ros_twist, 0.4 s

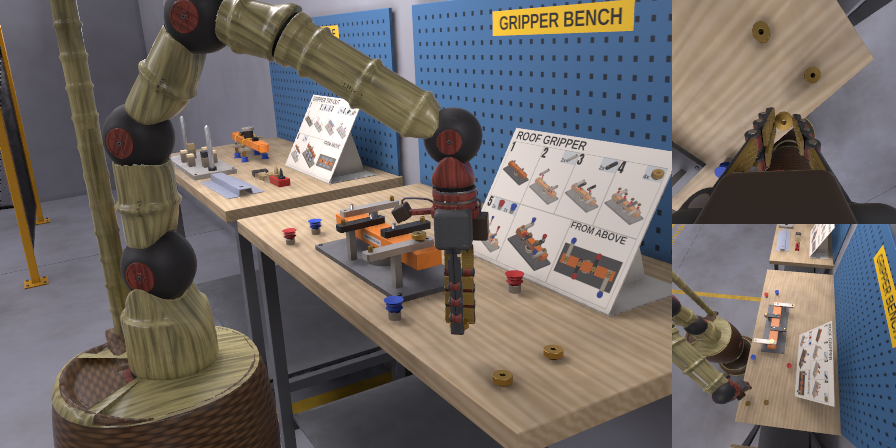R 415 -342 79, 0 0 -100, -66 -75 0, 28. Base. Camera -117 -1114 521, 39 88 -29, 90 -43 -8

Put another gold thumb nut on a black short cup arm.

twist: {linear: {x: 0.003, y: 0.010, z: 0.004}, angular: {x: 0.00, y: 0.00, z: 0.07}}
gripper: {position: 0.014}
cmd_vel: {linear: {x: 0.000, y: 0.000}, angular: {z: 0.000}}
